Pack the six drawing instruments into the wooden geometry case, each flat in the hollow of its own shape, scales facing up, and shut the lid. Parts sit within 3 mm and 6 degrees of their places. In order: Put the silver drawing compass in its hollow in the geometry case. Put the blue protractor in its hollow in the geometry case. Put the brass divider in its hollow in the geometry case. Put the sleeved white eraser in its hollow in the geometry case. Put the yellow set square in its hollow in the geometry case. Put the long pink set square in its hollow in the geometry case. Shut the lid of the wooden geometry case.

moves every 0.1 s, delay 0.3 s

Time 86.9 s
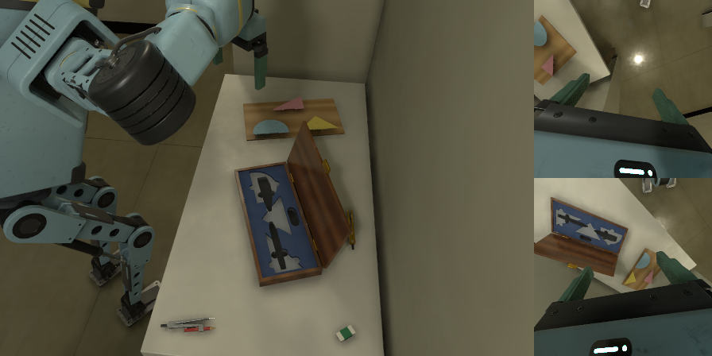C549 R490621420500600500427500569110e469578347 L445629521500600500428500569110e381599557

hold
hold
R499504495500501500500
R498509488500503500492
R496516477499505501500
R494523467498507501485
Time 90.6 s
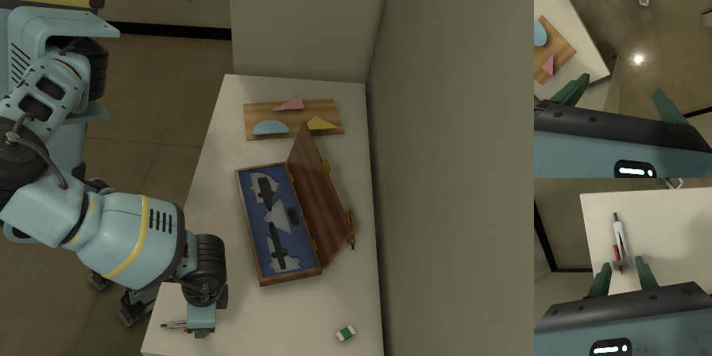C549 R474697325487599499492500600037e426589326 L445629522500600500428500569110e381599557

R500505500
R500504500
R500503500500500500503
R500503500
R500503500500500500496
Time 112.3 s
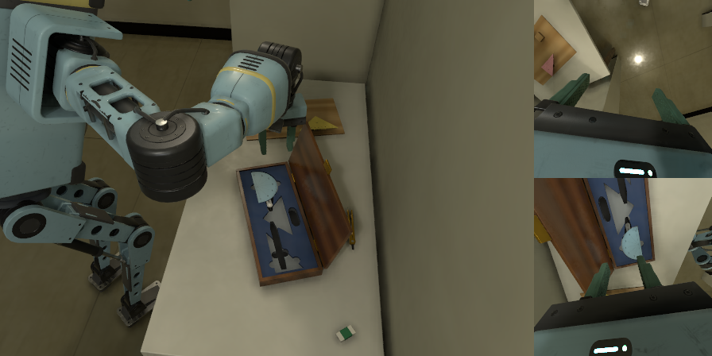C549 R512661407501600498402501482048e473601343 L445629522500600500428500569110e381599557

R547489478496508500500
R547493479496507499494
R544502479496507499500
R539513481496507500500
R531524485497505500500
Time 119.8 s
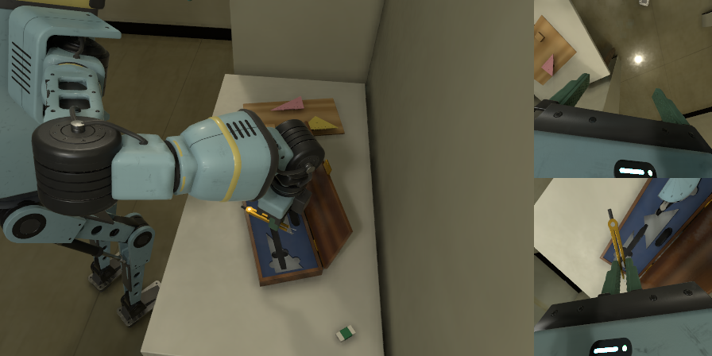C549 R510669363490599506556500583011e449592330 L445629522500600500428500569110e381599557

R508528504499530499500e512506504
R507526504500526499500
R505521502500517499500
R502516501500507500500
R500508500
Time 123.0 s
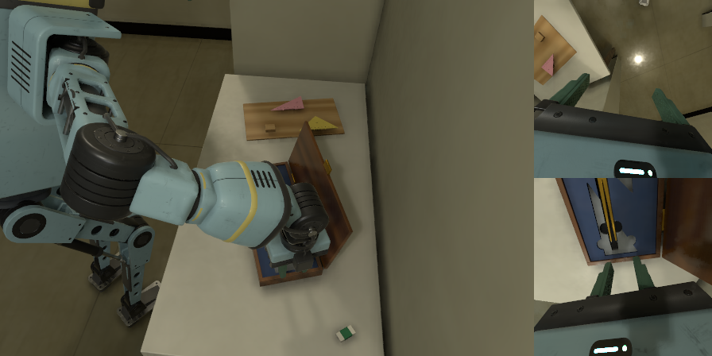C549 R521691347499600504595500530036e457598333 L445629521500600500428500569110e381599557

R534501464494491497500
R529503470495493497500
R519508481496496498500
R509511492498498499500
hold
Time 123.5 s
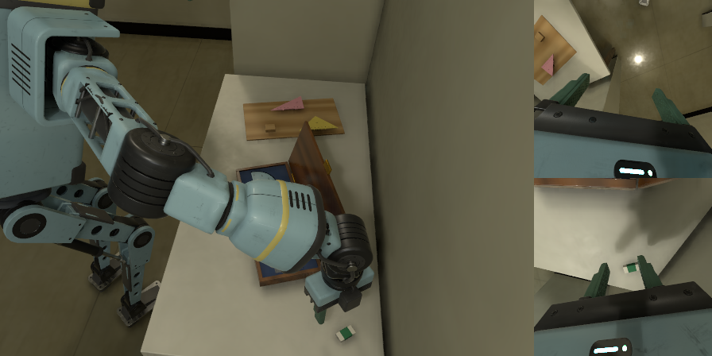C549 R539691325504600493589500546050e468605339 L445629521500600500428500569110e381599557

R501502500
hold
hold
R500505499500501499496
R500509499499501499500
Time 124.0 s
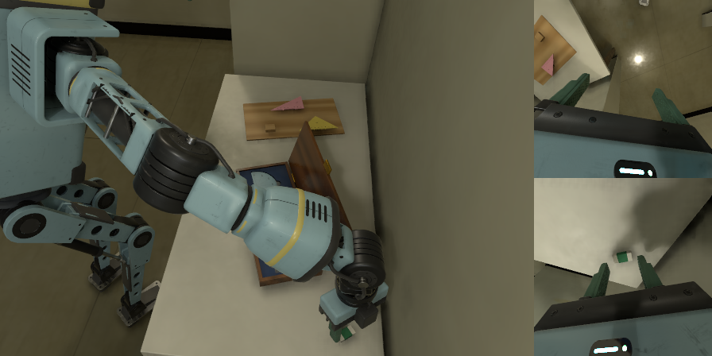C549 R545695320506599490587500549050e474609343 L445629522500600500428500569110e381599557

R500510499499501500500
R500510500
hold
R500502500
hold
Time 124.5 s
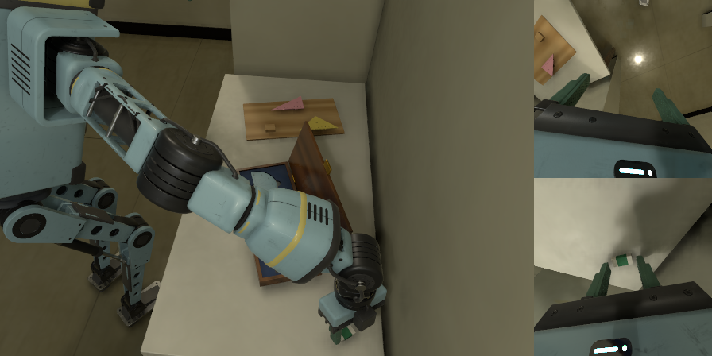C549 R545698320506599489588500548046e475610344 L445629522500600500428500569110e381599557

R500500500500500500485
hold
hold
hold
hold
R500500500500500500495
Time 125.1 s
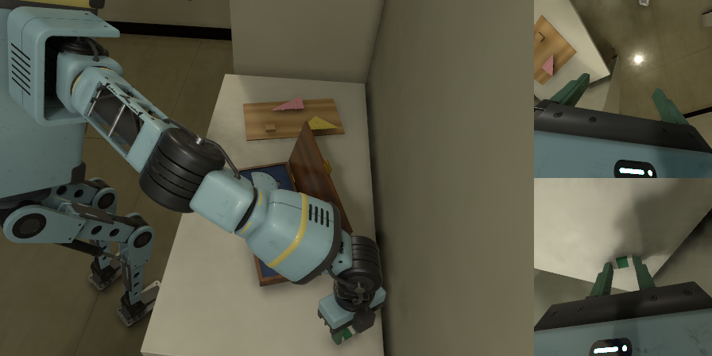C549 R545699320506599489588500548036e476610344 L445629522500600500428500569110e381599557

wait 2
R500494500
R498488502500499500500
R492482508500495500500
R484479515500489500500
R474484525501482500500
R468493534501476501500e467482481
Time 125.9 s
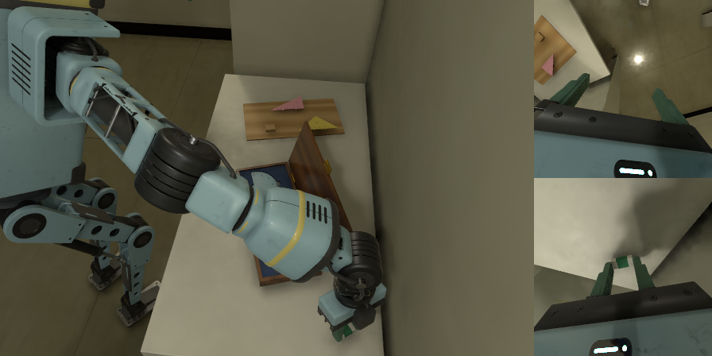C549 R544696321506599489587500549035e474609343 L445629522500600500428500569110e381599557

R471497542501473501500e473487486
R477499548501472501500e483490492
R483499551501473501500e492493497
R488499552501473501500e499497500
R492499553500473501500e504501502
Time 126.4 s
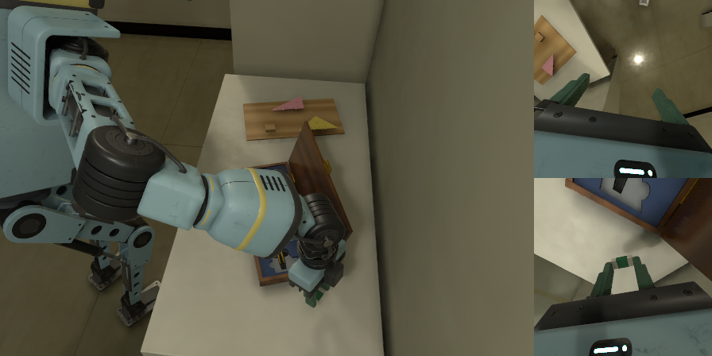C549 R530690338510599492561500580035e459599333 L445629521500600500428500569110e381599557

R495499553500473500500
R496499555501473500500
R496499553501474501500
R497500546500478501500
R497501538500482500500
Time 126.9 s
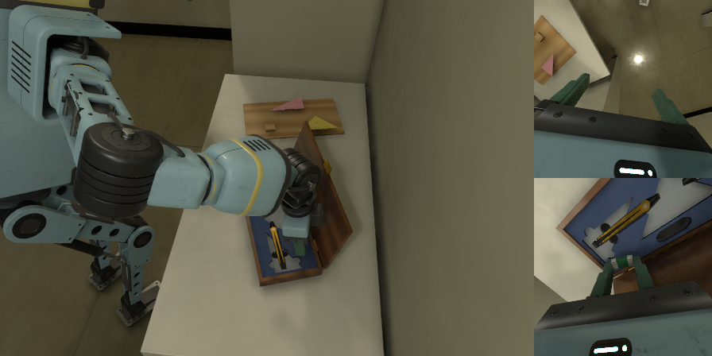C549 R524689367513599498513500599035e459598334 L445629521500600500428500569110e381599557

R498505524500488500500
R499509511500494500500
R499507504
hold
R500500500
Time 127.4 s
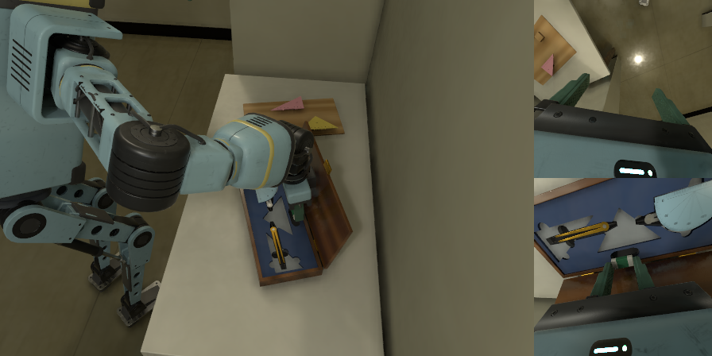C549 R523690386512599502480501598035e466601338 L445629522500600500428500569110e381599557

hold
hold
R500504500501500500500
R500507500
R500509500
R500509500501500500500
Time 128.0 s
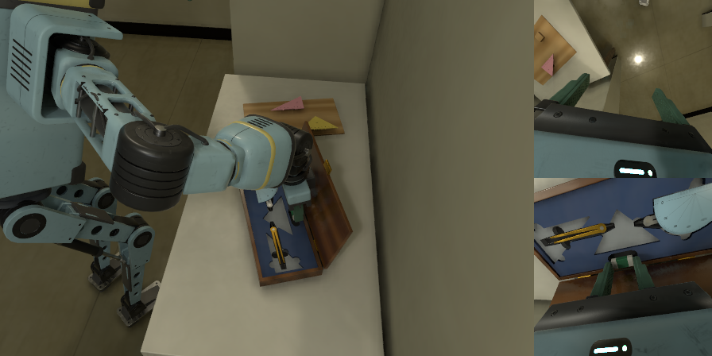C549 R523691387512599502479500598035e467601339 L445629522500600500428500569110e381599557

hold
hold
hold
R499507500
R499509500
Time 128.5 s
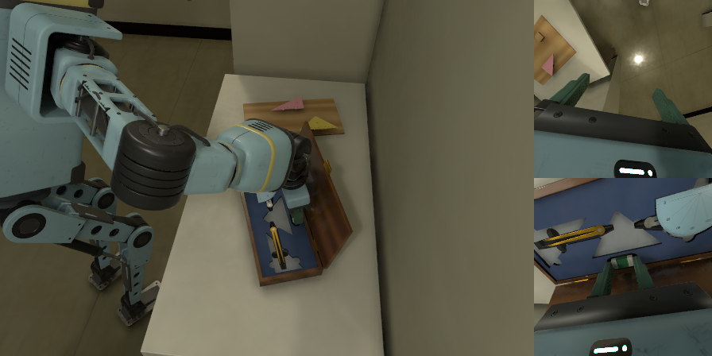C549 R523694387513599503479499598035e468602339 L445629522500600500428500569110e381599557

hold
hold
R499510499
R499512499
hold
hold
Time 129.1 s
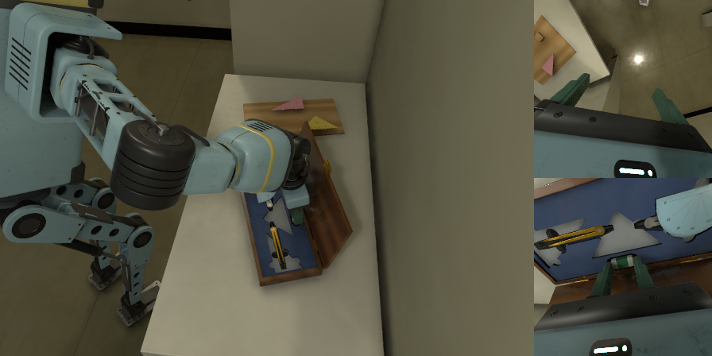C549 R523694387514599504479499598035e468602339 L444629522500600500428500569110e381599557

R501507501
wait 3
R502506502
hold
hold
R503505503
hold
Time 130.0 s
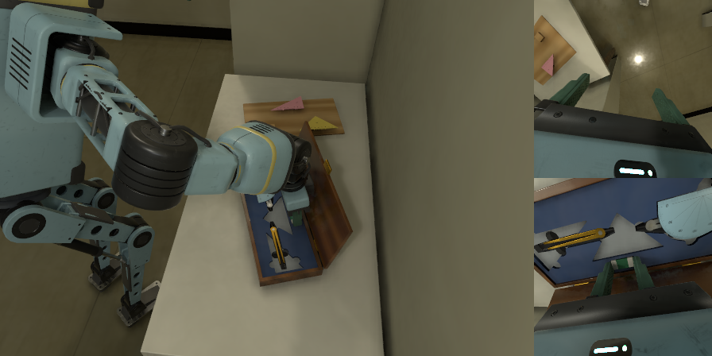C549 R522695387512599504479499598035e469602339 L445629521500600500428500569110e381599557

R503504503
hold
hold
R502502502
R501499501
R501499500
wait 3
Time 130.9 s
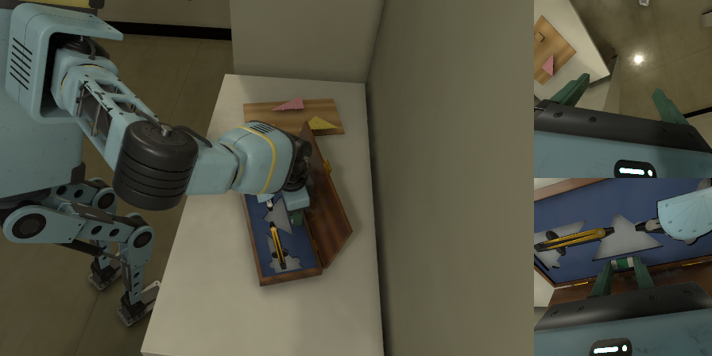C549 R522695387512599504479499598035e469602339 L445629522500600500428500569110e381599557

R500500500500500500514
R500500500500500500503
hold
hold
hold
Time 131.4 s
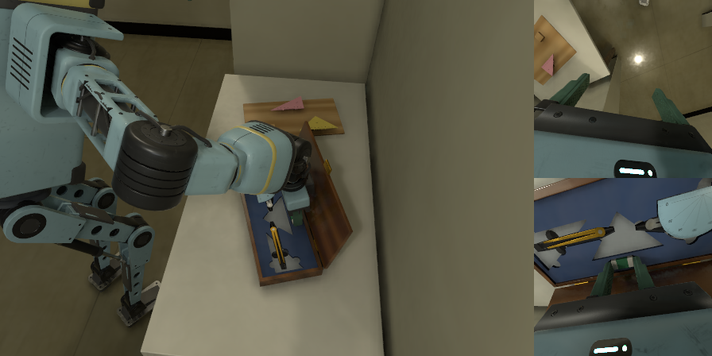C549 R522695387512599504479499598041e468602339 L445629522500600500428500569110e381599557

hold
hold
R500494501
R499489504500500500503e496501497
R495489516500501501500
R491493531499501502505
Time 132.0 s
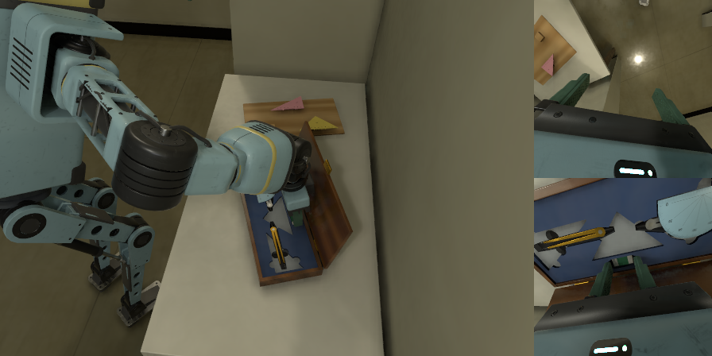C549 R522695387512599504479499598038e468602339 L445629522500600500428500569110e381599557

R489497544499501502500
R487500549499501501504
R486500550500501501500
R486499551500502502503
R488499552
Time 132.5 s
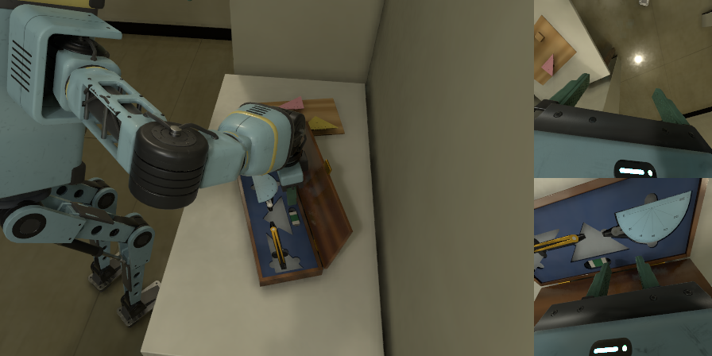C549 R518691402510599503481499598048e472604342 L445629522500600500428500569110e381599557

R490500552500501502504
R494500551499502502500
R500499551499502502505
R508499551500501502500e523515544
R516499548500501502503e520512545
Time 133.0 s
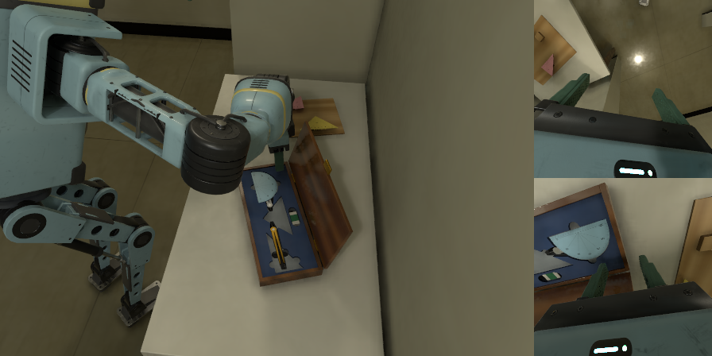C549 R512690429507600502483499599055e486614356 L445629522500600500428500569110e381599557

R526499543500502502500e517510545
R534500538499502502504
R540499532
R541499529500501501503
R539500525500501501500
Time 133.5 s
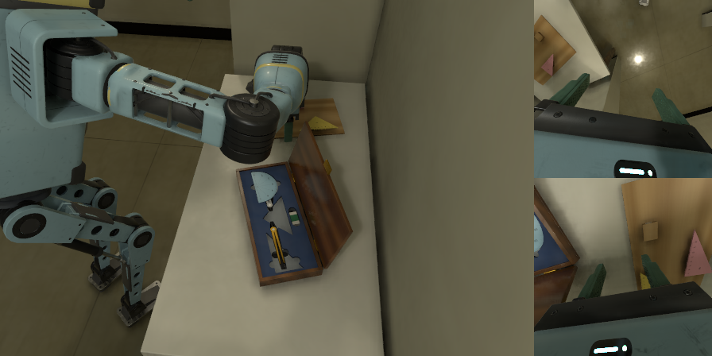C549 R520690455502600500487500599067e498622380 L445629522500600500428500569110e381599557

R533502521500501501500
R522506514
R511509506
R504507500
hold
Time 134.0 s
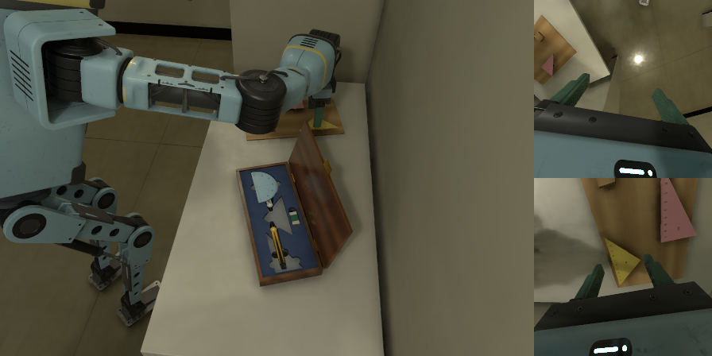C549 R540690469499600500489500599070e501626403 L445629522500600500428500569110e381599557

hold
hold
R500505500500501500503
R500509500500501500495
R500511500
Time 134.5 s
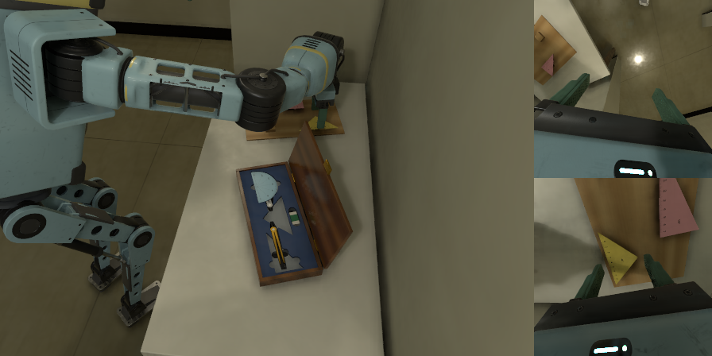C549 R542693470500600500489500599070e501627406 L445629522500600500428500569110e381599557

R500509500
R500505500500501499500
hold
R500501500500500500500
R500500500500500501485
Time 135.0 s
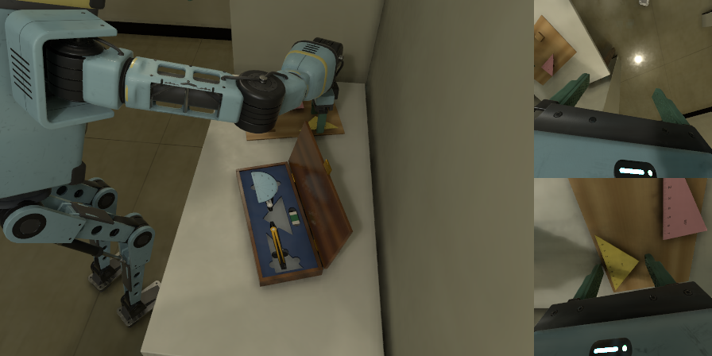C549 R542697470500600500490500599073e501629407 L445629522500600500428500569110e381599557

R500500500e501496501
hold
hold
hold
hold
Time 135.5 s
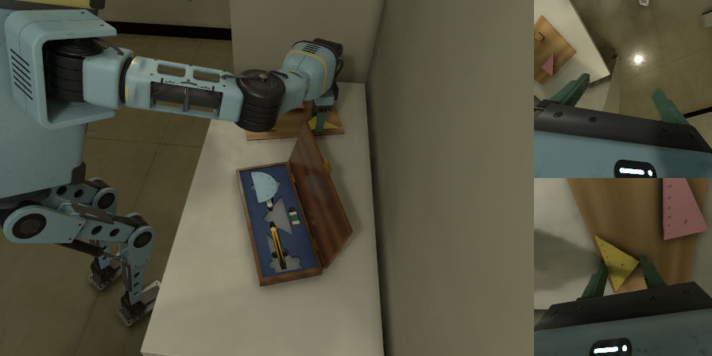C549 R542697470500600500491500600055e501629407 L445629522500600500428500569110e381599557

R500493500
R498487499500498500500
R487485493500493500500
R474487485500487500500
R463492478500481500500
R456497474500477501500
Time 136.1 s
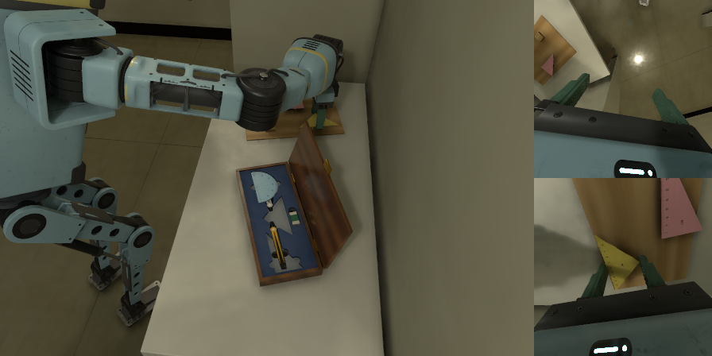C549 R541694469500600500488500599055e501627406 L445629522500600500428500569110e381599557

R453499471500475501500
R455499469500475501500
R460499464499473501500e489487461
R466499458499471501500
R475498452500471501500
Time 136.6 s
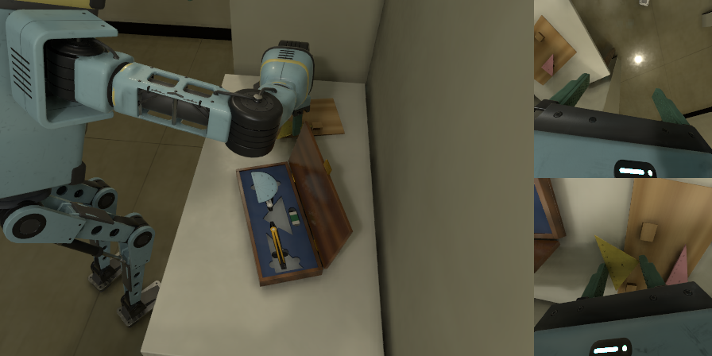C549 R519690456501600500451500587055e499624386 L445629522500600500428500569110e381599557

R483499448500471501500
R492499446500472501500
R499499445499473501500
R505499445499474500500
R508499445500475500500
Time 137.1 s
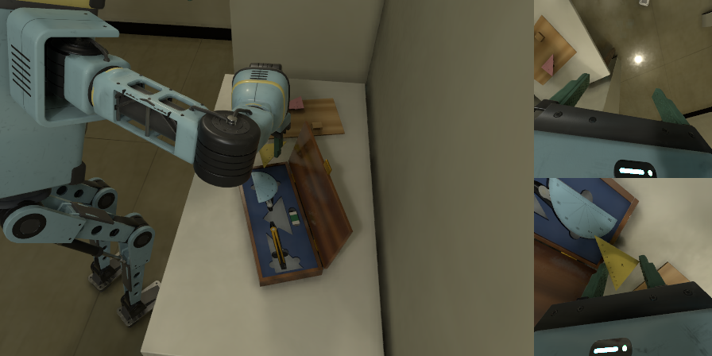C549 R505690431501600501413501550055e490616362 L445629521500600500428500569110e381599557

R509499445500475501500
R510498446500476501500e469484475
R509499452499478500500
R508501460500481500500
R504506475500488500500
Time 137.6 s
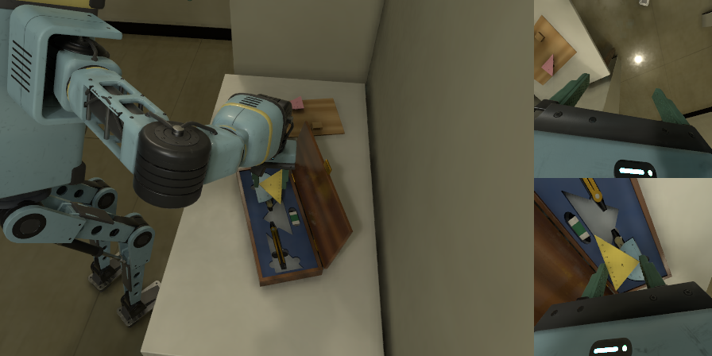C549 R508689402501600501400501504055e473605343 L445629521500600500428500569110e381599557

R502509488499495500500
R501507496499498500500
hold
hold
hold
